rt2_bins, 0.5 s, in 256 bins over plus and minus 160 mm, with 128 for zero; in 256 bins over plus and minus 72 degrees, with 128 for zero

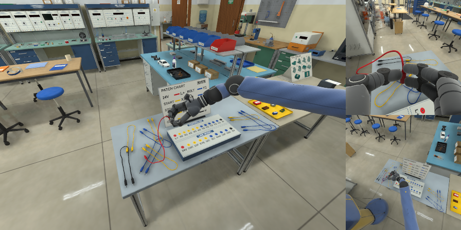R 711 -48 275, -2 85 -53, 100 2 0, 2, tips 0 -14 160, 15 9 160, -15 13 162. Base. Head -5 38. Camera 143 -15 755, 78 -7 -62, -9 -100 0

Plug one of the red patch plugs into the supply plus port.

0 127 88 75 154 128 91 255 128 128 128 128 128 128 128 128 128 128 128 128 128 128
